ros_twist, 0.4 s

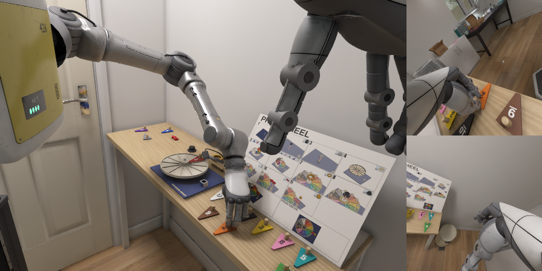R 515 -334 438, 0 0 -100, 100 0 0, 104, tips 9 -10 133, 25 112 135, 7 113 135, -11 113 131. L 555 29 24, 0 -9 -100, 5 100 -9, 3, tips 17 -41 134, 26 -61 135, 7 -59 135, -11 -43 69. Base. Camera 359 -525 519, 17 91 -38, 99 -16 5

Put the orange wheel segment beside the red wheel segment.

right_twist: {linear: {x: 0.000, y: 0.000, z: 0.000}, angular: {x: 0.00, y: 0.00, z: 0.00}}
right_gripper: {position: 0.104}
right_thumb: {thumb_x: 0.000, thumb_y: 0.000, thumb_z: 0.000}
right_index: {index_x: 0.000, index_y: 0.000, index_z: 0.000}
right_middle: {middle_x: 0.000, middle_y: 0.000, middle_z: 0.000}
right_ring: {ring_x: 0.000, ring_y: 0.000, ring_z: 0.000}
left_twist: {linear: {x: 0.000, y: 0.007, z: 0.068}, angular: {x: 0.00, y: -0.01, z: -0.03}}
left_gripper: {position: 0.000}
left_thumb: {thumb_x: 0.000, thumb_y: 0.002, thumb_z: 0.002}
left_index: {index_x: -0.001, index_y: 0.003, index_z: 0.000}
left_middle: {middle_x: 0.000, middle_y: 0.000, middle_z: 0.000}
left_ring: {ring_x: 0.000, ring_y: 0.000, ring_z: -0.007}
cmd_vel: {linear: {x: 0.000, y: 0.000}, angular: {z: 0.000}}
